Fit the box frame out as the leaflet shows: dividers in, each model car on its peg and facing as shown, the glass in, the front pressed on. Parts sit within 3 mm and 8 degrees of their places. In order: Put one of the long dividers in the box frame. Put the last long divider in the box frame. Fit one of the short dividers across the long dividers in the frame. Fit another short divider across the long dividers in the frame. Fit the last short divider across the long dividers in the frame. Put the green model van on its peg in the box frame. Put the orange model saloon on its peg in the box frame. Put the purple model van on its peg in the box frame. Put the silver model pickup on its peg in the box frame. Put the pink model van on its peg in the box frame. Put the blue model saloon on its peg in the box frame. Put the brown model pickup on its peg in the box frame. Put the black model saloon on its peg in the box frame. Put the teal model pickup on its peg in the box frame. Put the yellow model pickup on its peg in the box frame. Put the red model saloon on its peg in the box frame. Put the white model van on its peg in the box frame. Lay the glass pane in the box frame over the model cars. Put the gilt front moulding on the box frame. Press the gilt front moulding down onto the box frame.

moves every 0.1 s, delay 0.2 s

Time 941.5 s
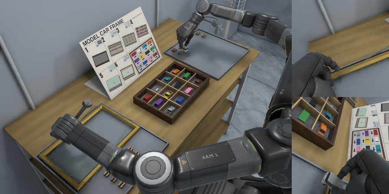C546 R542702537492599514416501446005t516533624i516562625m506545563r490541557l479541552e633654510 L430698390518595525583500444055t515501624i515406625m506456574r490460566l478461560e505645318

R454499448501531501500e481500497
R459499445501531501500t501512496i502487496r499501499e475507493
R464499441500531501500e469511490
R469498439500531501500
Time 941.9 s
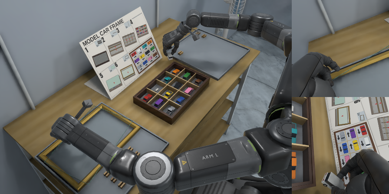C546 R525702521498599517402501481005t516533624i516562625m506545563r490542556l478541551e628654510 L430698390518595526583500444055t515501624i515406625m506456574r490460566l478461560e505645318

R475498435500532501500
R480498435501532501500
R485500434501532501500
R489501436500531500500
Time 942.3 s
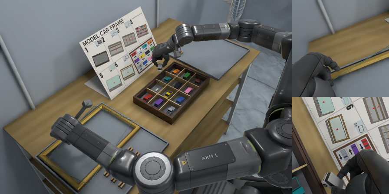C546 R513702493505598517404500528005t516533624i516562625m506545563r489543556l478542551e609659502 L430698390518595526583500444055t515501624i515406625m506456574r490460566l478461560e505645318

R494502448500525500500e459507470
R498502463500518500500e470500478
R501501482e484497489
R502500493500503500500e493498495
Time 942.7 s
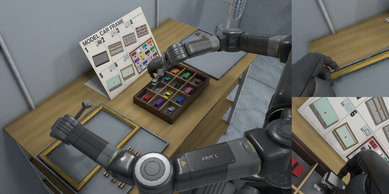C546 R509703473510598515418499557005t516533624i516562625m506545563r489543556l478542551e595663493 L430698390518595526583500444055t515501624i515406625m506456574r490460566l478461560e505645318

hold
hold
hold
hold
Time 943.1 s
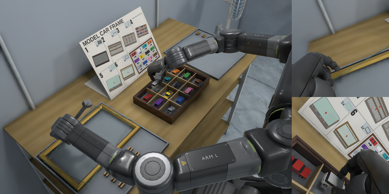C546 R510703469510598514421499561005t516533624i516562625m506545563r489543556l478542551e592662490 L430698390518595526583500444055t515501624i515406625m506456574r490460566l478461560e505645318

hold
R502500502
hold
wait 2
R502504499501501503500
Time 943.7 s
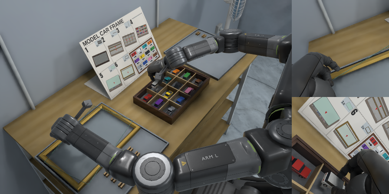C546 R510703470510598514421499561005t516533624i516562625m506545563r489543556l478542551e592662490 L430698390518595526583500444055t515501624i515406625m506456574r490460566l478461560e505645318

R503509499502501505500
R504514499501500505500
R503515500
R502513500500500501500
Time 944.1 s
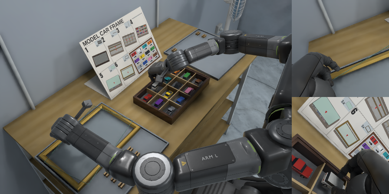C546 R510707470506599516422495562005t516533624i516562625m506545563r489543556l478542551e594664491 L430698390518595526583500444055t515501624i515406625m506456574r490460566l478461560e505645318

R501511501
R501507500
R501506500
hold
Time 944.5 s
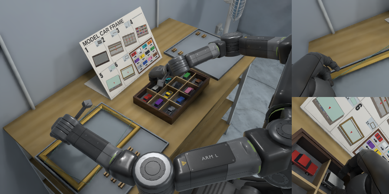C546 R510711470505599516422494562005t516533624i516562625m506545563r489543556l478542551e594667490 L430698390518595526583500444055t515501624i515406625m506456574r490460566l478461560e505645318

hold
hold
hold
Rt501509498i501490497
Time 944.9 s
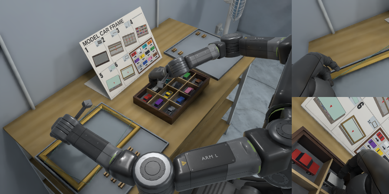C546 R510713470505599516422494562005t516534624i516562625m506545563r489543556l478542551e595667490 L430698390518595526583500444055t515501624i515406625m506456574r490460566l478461560e505645318

R502500500t500503499i500496499
Rt500499500i500501500
R501499500t500499500i500501500
R501498500t500498500i500501500
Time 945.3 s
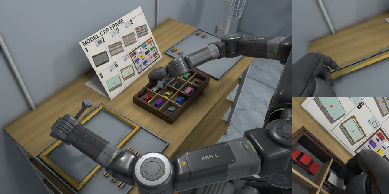C546 R510713470505599516422494562007t515533624i515564625m506545563r489543556l478542551e595668490 L430698390518595526583500444055t515501624i515406625m506456574r490460566l478461560e505645318

R501496500t500497500i500502500
R501492500t500496500i500503500
R501486501t501495500
R499478501499500501500i500501500m500500501r500500501l500500501
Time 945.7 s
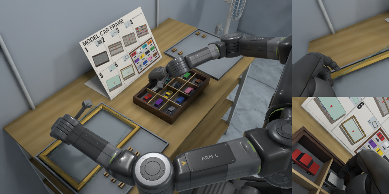C546 R510712469505599516422494562010t515531624i515566626m506545563r489543556l478542551e595667490 L430698390518595526583500444055t515501624i515406625m506456574r490460566l478461560e505645318

R494471501497499501500t500498500m500499505r500500503l500500503e494485503
R480470501493498503500m500500506r500499503l500499503
R465474502488497506500t499499501r500498506l501498505
R453483502484496508500m500501504r500499504
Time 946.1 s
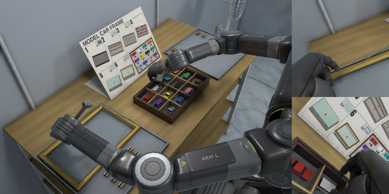C546 R506702470503599512421495561014t516527624i515568626m506544567r490542559l478541553e593662491 L430698390518595526583500444055t515501624i515406625m506456574r490460566l478461560e505645318

R450491503483495509500t500499500m500500502r500500504l500500503
R459496502486496508500m500500502r500500502l500500502
R473498502490498506500m500500502r500500502l501499502
R488499501495499504500r500500502l501499502
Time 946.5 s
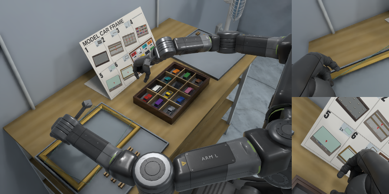C546 R488698469493599490418500557015t515526624i516568626m506545570r490541564l478540558e586661486 L430698390518595526583500444055t515501624i515406625m506456574r490460566l478461560e505645318

Rm500500502
Rr500499501
Rm500499501
Rm500499501
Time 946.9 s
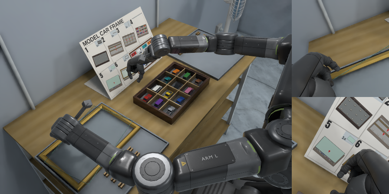C546 R484698469490598486417500556015t515526624i516568626m506545572r490541565l479539559e585662484 L430698390518595526583500444055t515501624i515406625m506456574r490460566l478461560e505645318

B500504504
Rm500500501 B502515515
Rm500500501 B504529529
B504538538
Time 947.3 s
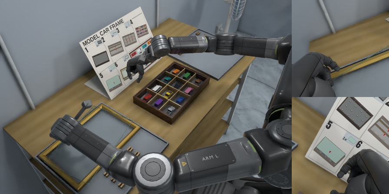C546 R482698466490598485416500555015t515526624i516568626m506544574r490540566l479539560e582662482 L429697386517595525584500445055t515501624i515405625m506456574r490460566l478461560e504645314

B504540539
B504533532
B502519518
hold
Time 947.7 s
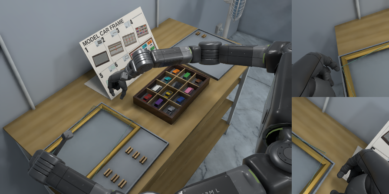C546 R462698435492599485411500545015t515526624i516568626m506544574r490540566l479539560e562662464 L419699350515595528589500455055t515501624i515405625m506456574r490460566l478461560e503645289

hold
hold
hold
hold
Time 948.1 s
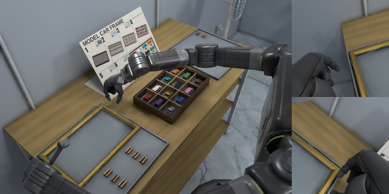C546 R463698436492598484411500545015t515526624i516568626m506544574r490540566l479539560e561662464 L420697350514595527589500455055t515501624i515406625m506456574r490460566l478461560e503645287

R499498497
hold
hold
hold
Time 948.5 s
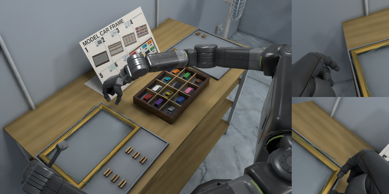C546 R461698434492599485410500544015t515526624i516568626m506544574r490540566l479539560e560662463 L419698348514595528589500455055t515501624i515406625m506456574r490460566l478461560e503645287

hold
Rt500499500i500501500 L501500500
R501501499t500493500i500507500 L502505499
R501503500t500488500i500512500 L502512498
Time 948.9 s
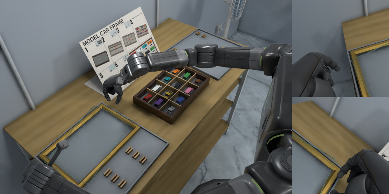C546 R462698434492598485410500544015t515526624i516568626m506544574r490540566l479539560e560662463 L419698348514595528589500455055t515501624i515405625m506456574r490460566l478461560e503645287

R501505499t500484500i500516500 L502520498
R501505499t500483500i500517500 L502525499500499501500
R501506499t500484500i500515500 L502522500
R501506499t500490500 L502516500
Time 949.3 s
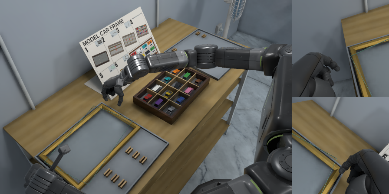C546 R462700434492598485410500544040t515509624i516585626m506544574r490540566l479539560e560663462 L419705347514595528590500456055t515501624i515405625m506456574r490460566l478461560e503649288

R502507499 L502507500500500500500
R502509500
R501510500 L501498501
R501509500
